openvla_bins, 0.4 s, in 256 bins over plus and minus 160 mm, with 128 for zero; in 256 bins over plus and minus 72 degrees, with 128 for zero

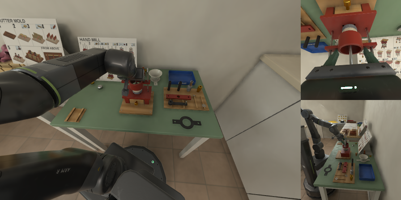R -80 -115 543, 5 1 100, -100 -5 5, 79. Base. Head -61 50. Camera 525, 0 -64 -77

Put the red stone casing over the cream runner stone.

129 132 133 128 128 128 161 128 128 128 128 128
